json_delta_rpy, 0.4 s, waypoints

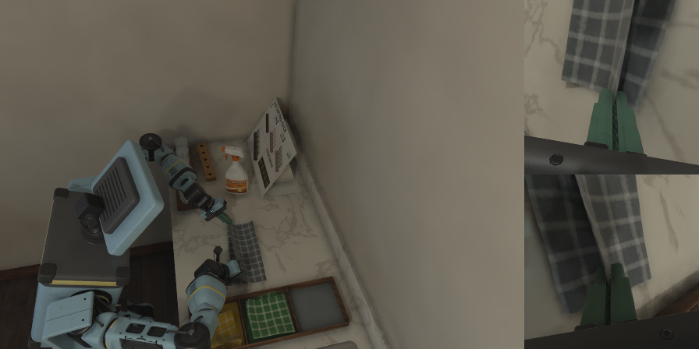R 553 -52 37, 63 28 -72, 76 -3 65, 2. L 542 208 38, 60 -25 -76, -78 3 -63, 2. Base. Camera 440 -845 1396, 16 68 -71, 98 -22 1

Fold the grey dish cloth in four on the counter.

{"right": {"position": {"x": -3.4, "y": 0.6, "z": -11.2}, "rotation": {"roll": -0.2, "pitch": -1.4, "yaw": 0.0}, "grip": 0.00}, "left": {"position": {"x": -1.8, "y": 0.2, "z": -12.0}, "rotation": {"roll": 0.5, "pitch": 2.3, "yaw": 0.5}, "grip": 0.00}, "base": {"forward": 0.1, "left": -0.1, "turn_left": 0.0}}
